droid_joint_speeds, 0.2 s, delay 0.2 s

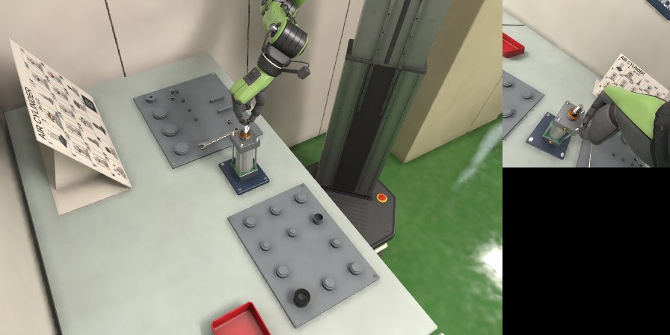R joints -10 32 124 -93 61, 397 -347 174, 0 0 -100, 65 -76 0, 0, tips 15 37 123, 16 58 125, 6 45 65, -10 42 58. Torso joints 901. Base. Camera 1123 -170 881, -62 -14 -77, -26 97 3

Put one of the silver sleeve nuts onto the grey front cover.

[-0.01, -0.01, 0.00, 0.01, 0.00, 1.00, 0.000, 0.000, 0.000, 0.000, 0.000, 0.000, 0.000, 0.000, 0.000, 0.000, 0.000, 0.000, 0.000, 0.000, 0.000, 0.00]
